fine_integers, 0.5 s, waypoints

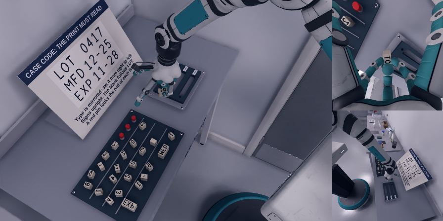R 649 62 78, 5 7 -100, 3 -100 -7, 88, tips 0 -119 127, 112 -36 129, 10 13 147, 13 -17 94, -15 -6 147. Base. Camera 194 454 849, 41 -37 -83, -66 -75 0
64940,6205,7762,-30726,-378,-725,8800,0,-11858,12691,11175,-3635,12928,978,1326,14684,1260,-1673,9367,-1538,-614,14668,0,0,0

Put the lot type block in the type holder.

71114,-2791,6835,-28812,-10378,-315,7327,0,-11871,12678,11157,-3669,12948,384,806,14289,1258,-1680,9420,-878,-155,14283,-17,-6,-1
